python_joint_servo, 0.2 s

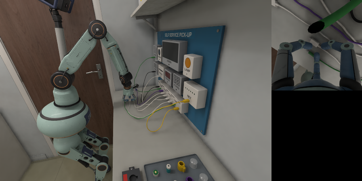R joints -4 32 124 62 22 43, 384 120 21, 5 35 -93, -14 -92 -36, 27, tips 0 -22 133, 18 11 133, -19 11 133. Torso joints 255. Base. Camera 320 -836 539, 12 90 -42, 98 -17 -9
arm.servo_j([-0.076, 0.556, 2.158, 1.088, 0.391, 0.756])
arm.gripper.move(0.027)
arm.move_thumb(0.000, -0.022, 0.133)
arm.move_index(0.018, 0.011, 0.133)
arm.move_middle(-0.019, 0.011, 0.133)
torso.move(0.255)
base.move(0.000, 0.000, 0.000)

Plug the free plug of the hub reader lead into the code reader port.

arm.servo_j([-0.073, 0.578, 2.155, 1.127, 0.384, 0.711])
